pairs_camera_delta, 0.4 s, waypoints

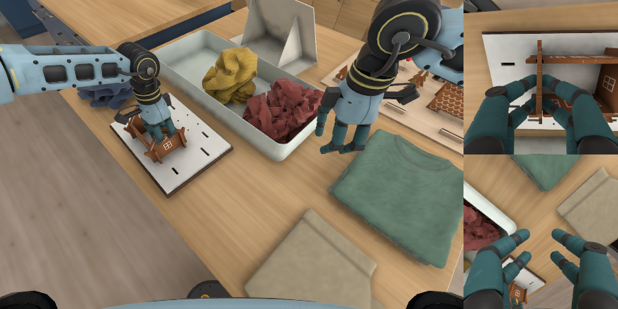R 202 -31 436, 0 57 82, 0 82 -57, 28, tips 19 -22 132, 19 22 131, -19 22 131, -19 -22 131. L -201 -53 621, -2 62 78, -67 -59 45, 0, tips 19 6 130, 19 -10 130, -19 -9 130, -19 7 129. Base. Head 0 55. Camera 580, 0 -57 -82

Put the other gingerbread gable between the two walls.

R: position x=+0 y=+0 z=+0 grip=-1 thumb thumb_x=+0 thumb_y=+1 thumb_z=+0 index index_x=+0 index_y=+0 index_z=+0 middle middle_x=+0 middle_y=+0 middle_z=+0 ring ring_x=+0 ring_y=+0 ring_z=+0 | L: position x=+3 y=+5 z=+10 rotation rx=-1.0 ry=-1.0 rz=+1.3 thumb thumb_x=+0 thumb_y=-18 thumb_z=-10 index index_x=+0 index_y=+29 index_z=-18 middle middle_x=+0 middle_y=+27 middle_z=-16 ring ring_x=-1 ring_y=-27 ring_z=-17 | base forward=+0 left=+0 turn_left=+0.0 | head pan=-0.1 tilt=+0.0
